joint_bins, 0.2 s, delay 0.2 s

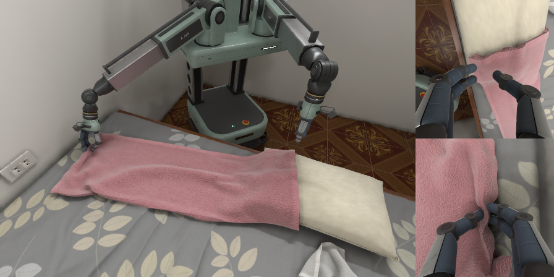R joints 78 70 248 23 -48 41, 272 -862 30, 37 -32 -87, -66 -76 0, 1, tips 0 -8 142, 12 10 145, -12 10 144. L joints -19 89 236 2 -79 144, 704 -72 218, 15 -9 -98, 56 -81 16, 27, tips 0 23 145, 12 -22 146, -12 -21 147. Torso joints 398. Camera 1067 -612 775, -63 28 -73, 39 92 1

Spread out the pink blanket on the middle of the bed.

128 128 128 131 130 126 0 128 127 130 128 129 129 128 129 129 128 128 128 128 128 128 55 128 128 128 128 128 128 128 128 128 128
